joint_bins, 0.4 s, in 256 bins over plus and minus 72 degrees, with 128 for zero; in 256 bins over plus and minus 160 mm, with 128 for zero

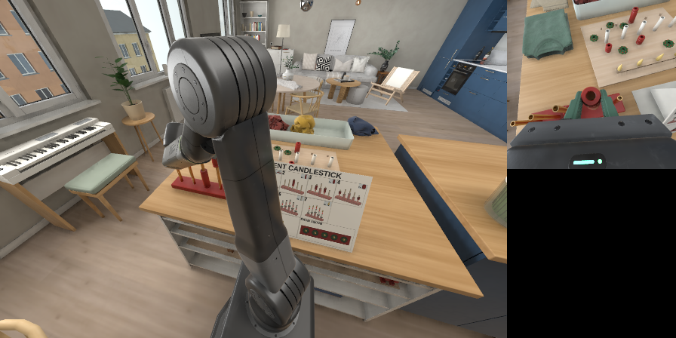R joints -62 24 100 -52 54 -78, 446 335 241, 66 -11 -75, -16 -99 0, 32. Torso joints 455. Base. Head 15 40. Camera -87 23 666, 74 19 -64, 25 -97 0

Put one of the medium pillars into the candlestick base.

128 129 129 127 127 130 58 128 128 128 128 128 128
